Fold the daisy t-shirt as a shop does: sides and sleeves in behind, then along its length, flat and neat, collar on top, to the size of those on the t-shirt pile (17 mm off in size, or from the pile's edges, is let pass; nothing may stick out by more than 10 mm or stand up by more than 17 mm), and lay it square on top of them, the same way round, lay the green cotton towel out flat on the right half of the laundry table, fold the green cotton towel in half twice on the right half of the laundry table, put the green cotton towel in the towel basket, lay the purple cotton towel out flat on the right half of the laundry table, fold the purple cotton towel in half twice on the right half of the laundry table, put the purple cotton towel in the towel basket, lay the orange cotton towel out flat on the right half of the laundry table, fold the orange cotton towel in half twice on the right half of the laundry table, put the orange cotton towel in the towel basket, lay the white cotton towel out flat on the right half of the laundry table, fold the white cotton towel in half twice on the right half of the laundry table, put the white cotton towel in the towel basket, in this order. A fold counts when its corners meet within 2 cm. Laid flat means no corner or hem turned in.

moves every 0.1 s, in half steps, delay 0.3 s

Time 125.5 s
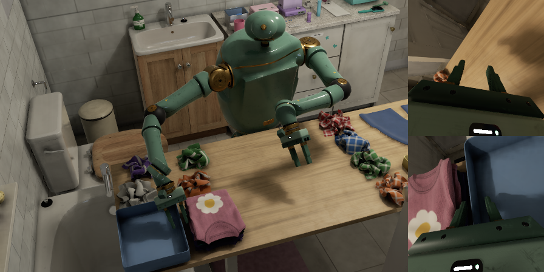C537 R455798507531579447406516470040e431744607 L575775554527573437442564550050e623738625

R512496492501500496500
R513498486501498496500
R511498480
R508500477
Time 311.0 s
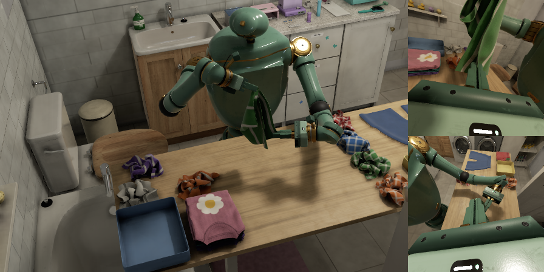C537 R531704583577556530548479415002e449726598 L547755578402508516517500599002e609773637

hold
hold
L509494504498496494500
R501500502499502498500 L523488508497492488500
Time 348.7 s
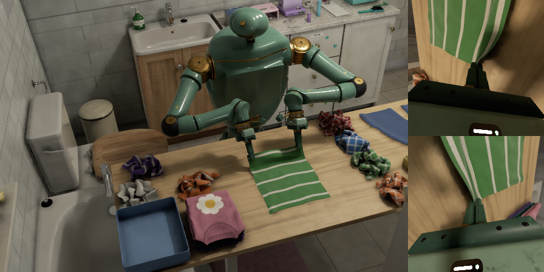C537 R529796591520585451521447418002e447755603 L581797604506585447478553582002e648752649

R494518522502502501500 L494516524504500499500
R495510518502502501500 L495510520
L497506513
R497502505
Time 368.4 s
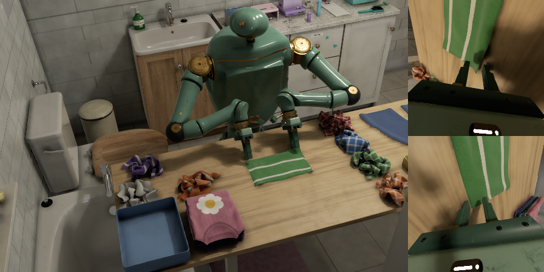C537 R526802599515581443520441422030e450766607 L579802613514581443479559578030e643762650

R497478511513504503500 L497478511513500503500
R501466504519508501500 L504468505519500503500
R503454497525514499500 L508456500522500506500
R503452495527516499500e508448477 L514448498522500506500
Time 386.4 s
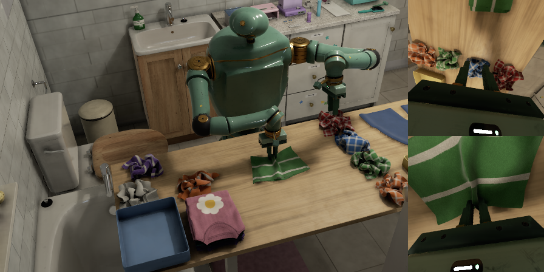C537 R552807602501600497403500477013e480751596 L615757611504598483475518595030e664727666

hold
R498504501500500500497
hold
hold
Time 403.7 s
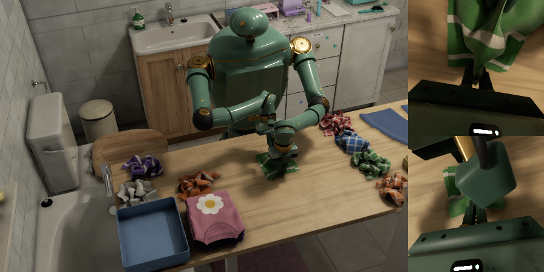C537 R552795602510592461403500476004e481742594 L558803576500600498597500525013e605762631

R489468499498500521500 L492462494491500519500
R485472498493500527500 L486464494492500525500
R482470497493500527500 L479464493493500527500
R478466496493500527500 L471466492493500527500
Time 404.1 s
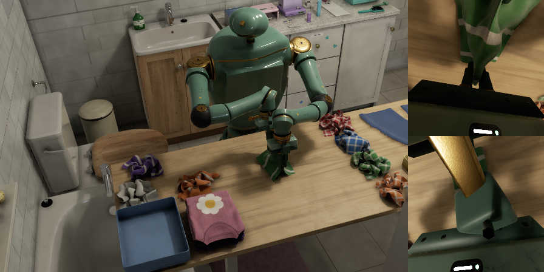C537 R550789602506595468403497475004e480737593 L558794574500599486597503525013e608759630

R476464496493500527500 L471468492492500525500
R481470497494500522500 L475474492495500520500
R487478497496500516500 L484480494496500516500
R494490500 L491490496
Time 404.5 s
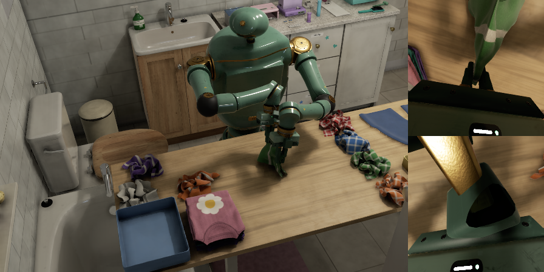C537 R546782601488592463406478475004e487723593 L554786572481596481594523524013e611760631

hold
R498500501
hold
hold
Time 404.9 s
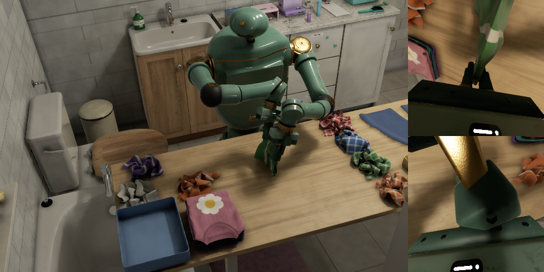C537 R544778600477589461409466476004e491715595 L550782571471593478591534524013e610761631

hold
hold
hold
hold
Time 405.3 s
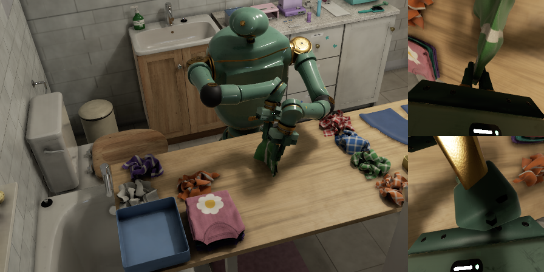C537 R543778600477589461409466476004e490715595 L550782571471593478591534523013e610761631

hold
hold
hold
hold
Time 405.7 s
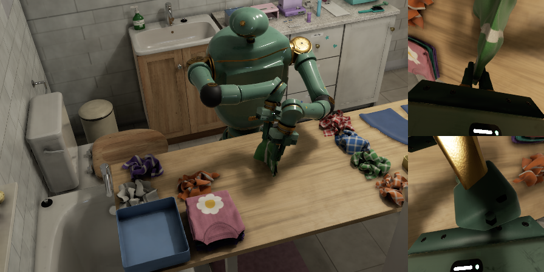C537 R543778600477589461409466476004e490715595 L550782571471593478591534523013e610761631

hold
hold
hold
R491498496501496504500 L499498496501496502500
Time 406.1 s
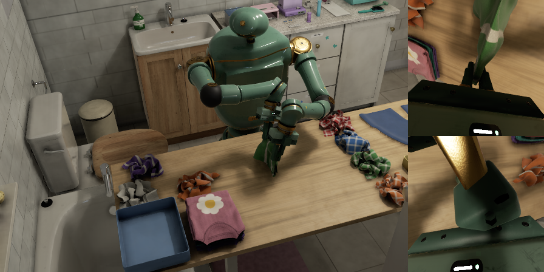C537 R543778600477589461409466476004e490715595 L550782571471593478591534523013e610761631

R480500489504492505500e478512494 L495498491501490504500
R470500481508488508500e464518491 L494498485504484507500
R465498479511484511500e460518492 L495498483505480509500
R470498481512480513500 L496498487505478509500e490506501
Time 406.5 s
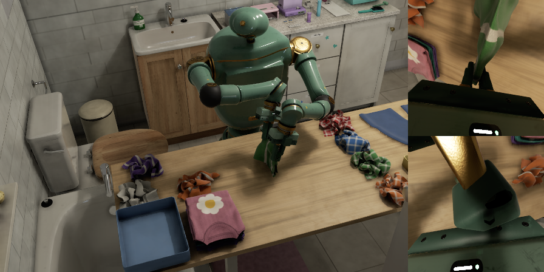C537 R542778599477589461410465474004e490715595 L550782570470593478590535525013e610761631

R477500486510480514500 L497500490503478510500
R490508494506488515500 L501508496501484512500
R501516502500494515500 L504516501497492513500
R508524506496496514500 L508522506495496512500
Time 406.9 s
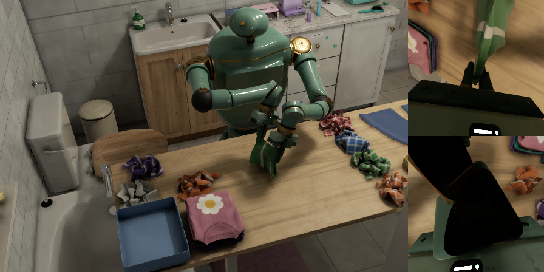C537 R536778595474590465417461460004e482719593 L548782567468592476583539540013e608762631

R509526510495498512500 L511524509494498510500
R514528513496500509500 L515524510494500510500
R520528513496502507500 L520522513494502508500
R525526516495500505500 L525522514496500507500
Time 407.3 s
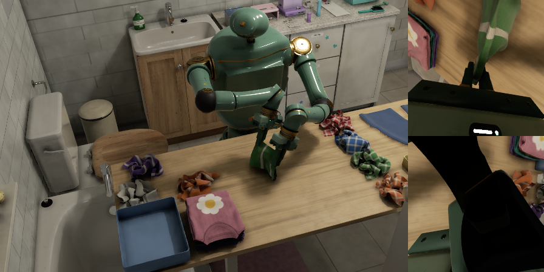C537 R536782595467587463424453456004e485720593 L549786568462588473577547544013e610767634

R526524518495500505500 L525522514498500507500
R526524518497500505500e543518511 L524524512497502505500
R526526520497500505500e543522513 L524524512497502505500
R526526520497500505500 L523524514497500505500
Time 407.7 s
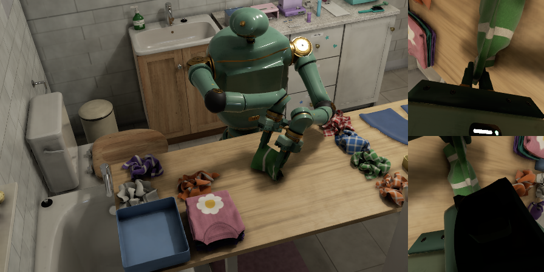C537 R540787597463584461426447458004e494722595 L554791570457585469574553542013e615774640

R526528520497500505500 L523524514497500505500
R526530520497500505500 L522522512497500505500
R526530518497500503500 L522520512
R523528516499500502500 L520518511499500502500
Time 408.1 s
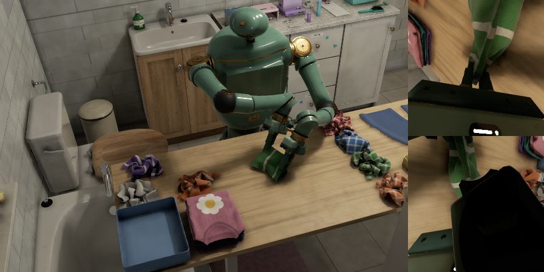C537 R546793601459582459428443459004e503726597 L559796573454582468572556541013e619779646

R520524513 L517514510
R520520511498500501500 L515512510499500502500
R518518512e522522512 L515508508
R514516513499500502500 L510508507499502502500
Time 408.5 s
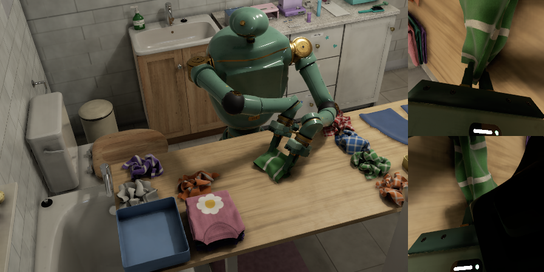C537 R551799603457580458430441460004e511730601 L563801575452581466570559540013e622783651

R509512510 L506504507
hold
L502500501
hold
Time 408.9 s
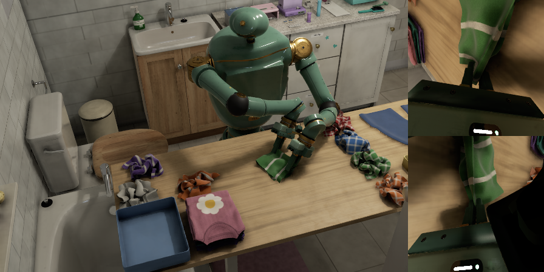C537 R554803605456579457431439461004e516734603 L565803576450580466569560539013e624785655

hold
hold
L500498500e509492495
Le534472488
L500496500e551452484
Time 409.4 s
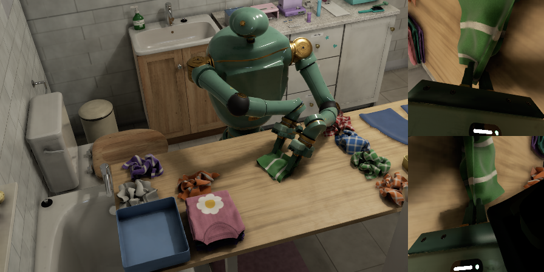C537 R555803605456579457431440460004e517734603 L566803577450580466569560539013e625785656

R501500504 Le553442483
Le549438482
Le545436481
Le538436481
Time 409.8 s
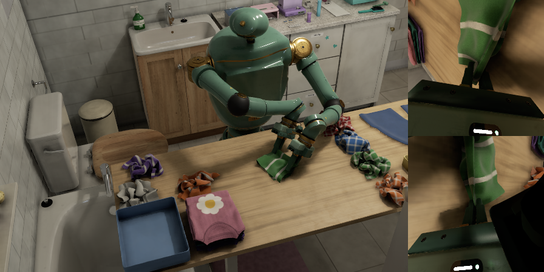C537 R555803605456579457431440460004e517734603 L566803577450580466570560539013e631780654

Le532434481
Le524442483
hold
hold
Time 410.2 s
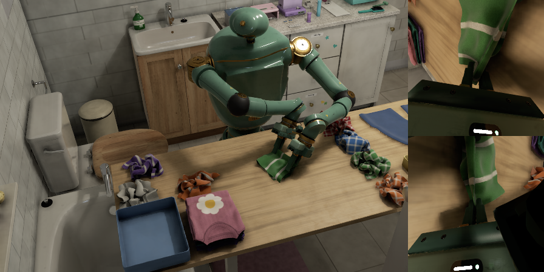C537 R555803605456579457431440460004e517734603 L566803577450580466569560539013e640767650

hold
R499500502500500500526 L502498499500500500523
hold
hold
